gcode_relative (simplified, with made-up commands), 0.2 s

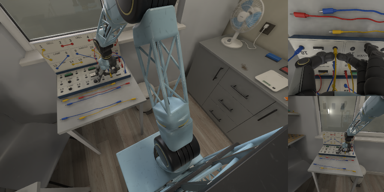R 731 88 65, 20 2 -98, 5 100 3, 4, tips 0 -16 158, 30 95 176, 0 11 160, -30 95 176. Base. Camera 6 170 692, 53 -27 -80, -46 -89 0

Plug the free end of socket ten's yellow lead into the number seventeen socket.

G91 G1 X-0.2 Y-0.7 Z-5.8 A0.0 B0.0 C0.0 S0.0
M100 (middle) 0.0 -1.0 -0.9
